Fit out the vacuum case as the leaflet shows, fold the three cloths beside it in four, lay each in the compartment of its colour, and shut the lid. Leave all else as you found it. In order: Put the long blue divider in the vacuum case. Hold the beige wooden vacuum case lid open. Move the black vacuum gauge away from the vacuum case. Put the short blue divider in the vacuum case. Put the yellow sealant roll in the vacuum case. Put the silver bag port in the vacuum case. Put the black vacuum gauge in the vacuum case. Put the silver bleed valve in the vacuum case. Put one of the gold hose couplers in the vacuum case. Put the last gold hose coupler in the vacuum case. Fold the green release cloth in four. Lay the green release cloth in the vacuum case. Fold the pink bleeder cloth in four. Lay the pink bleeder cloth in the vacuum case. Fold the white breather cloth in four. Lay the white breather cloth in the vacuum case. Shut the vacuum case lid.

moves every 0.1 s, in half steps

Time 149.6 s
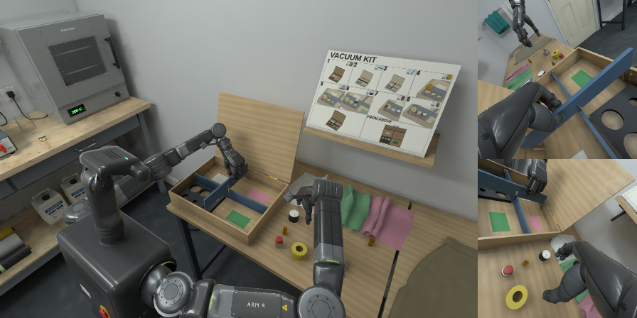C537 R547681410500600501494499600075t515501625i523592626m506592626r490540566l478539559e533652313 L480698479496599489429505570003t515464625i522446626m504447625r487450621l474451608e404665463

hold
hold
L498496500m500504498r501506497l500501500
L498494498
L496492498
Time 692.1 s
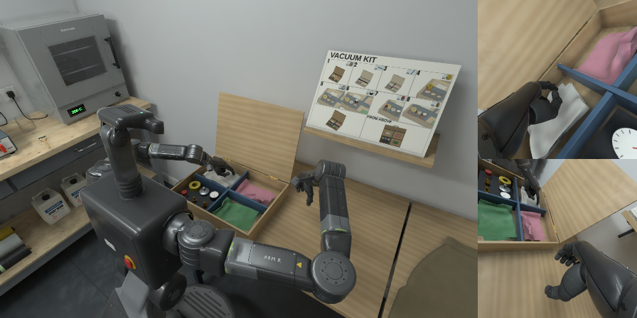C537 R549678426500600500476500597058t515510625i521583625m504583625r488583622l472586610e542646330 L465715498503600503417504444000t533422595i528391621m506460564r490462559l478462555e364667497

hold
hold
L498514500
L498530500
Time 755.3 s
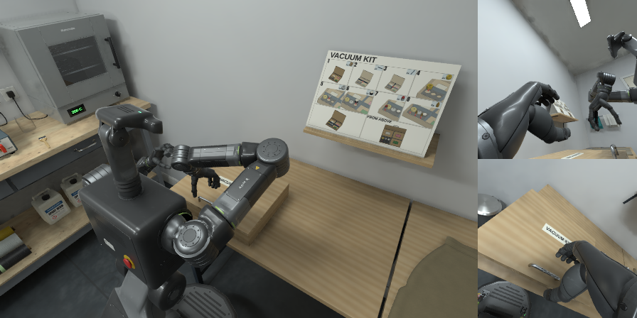C537 R453679443490599488563516576080t515500625i521595626m504594626r488595622l472595607e518621410 L407679494582501442482595475070t515495624i521410625m504410626r488411622l472409608e349718446

R502452500494508506500t501485498m500515499r500514500l500511495e500470486 L488466488t500518499i500485500m500482499r500485500l500489495
R500450500494508506500i500507499m500509500r500509499l500507496e496456482 L488464488t500514499i500490500m500486500r500486500l500491496
R502450498496508504500i500503499e496450478 L488466488i500494500r500490500l500492496e504502496
R502450496496508506500e496460480 L488466488i500496499m500497500l499494497e516506498
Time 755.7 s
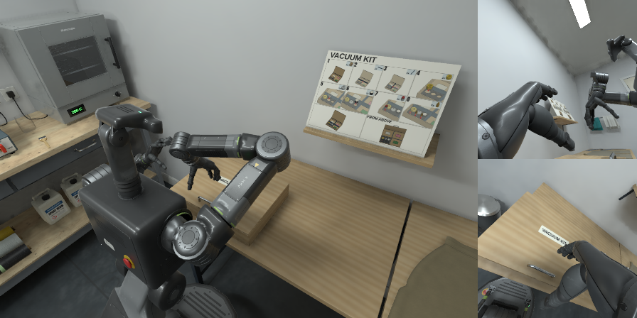C537 R453669444485598485567521572096t515488623i521605625m504606626r488606621l473602603e518613406 L404672492582501442482595475096t515512623i521396625m504394626r488394622l473398604e348718445

R502452498494506506500r500501500 L492468490e512506498
R502470498496504504500 L496478494
hold
hold
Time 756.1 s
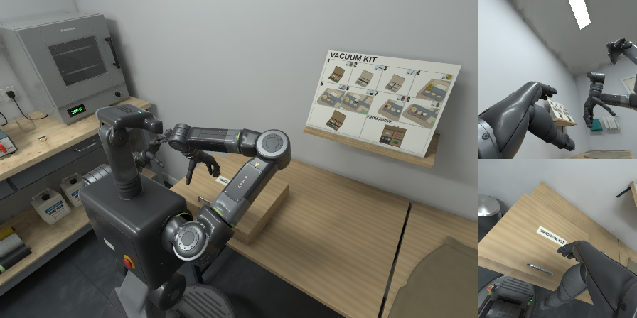C537 R453664443482597483568524569096t515488623i521605624m504606626r488607621l473602603e518610404 L403668491582501442482595475096t515512623i521394624m504394625r488393622l472396602e349719445

hold
hold
hold
hold
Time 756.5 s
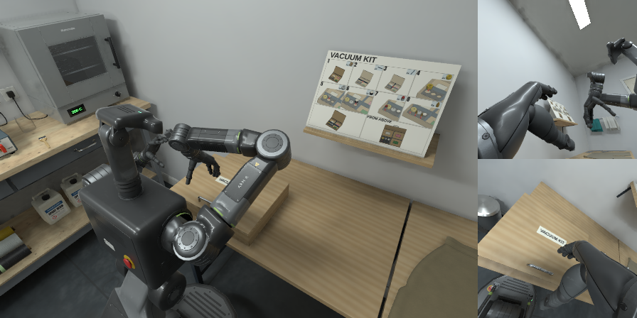C537 R453664443482597483568524569096t515488623i521605624m504606626r488607621l473602603e518610404 L403669491582500442482595475096t515512623i521394624m504394625r488393622l472396602e349719445

hold
hold
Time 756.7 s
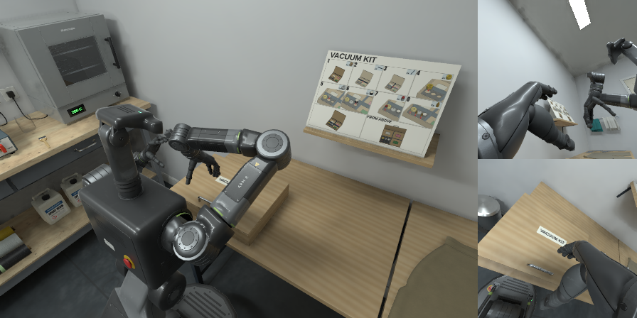C537 R453664443482597483568524569096t515488623i521605624m504606626r488607621l473602603e518610404 L403669491582500442482595475096t515512623i521394624m504394625r488393622l472396602e349719445

hold
hold
hold
hold
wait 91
done
